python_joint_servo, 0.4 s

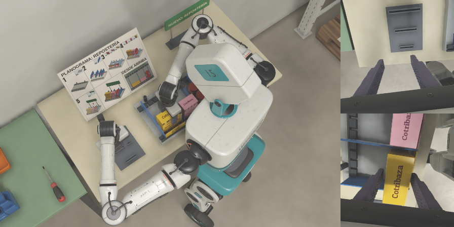R joints 101 3 -99 110 -82 78 30, 300 51 133, 0 0 -100, -96 26 0, 66. L joints 87 77 -74 124 -83 101 -143, 351 331 193, 0 0 -100, -21 -98 0, 64. Torso joints 406. Base. Camera -198 576 1852, 27 -29 -92, -77 -63 -3
right.servo_j([1.768, 0.059, -1.725, 1.919, -1.436, 1.369, 0.527])
right.gripper.move(0.066)
left.servo_j([1.523, 1.335, -1.297, 2.172, -1.449, 1.765, -2.504])
left.gripper.move(0.064)
torso.move(0.406)
base.move(0.000, 0.000, 0.000)

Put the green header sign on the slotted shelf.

right.servo_j([1.793, 0.065, -1.693, 1.920, -1.404, 1.393, 0.522])
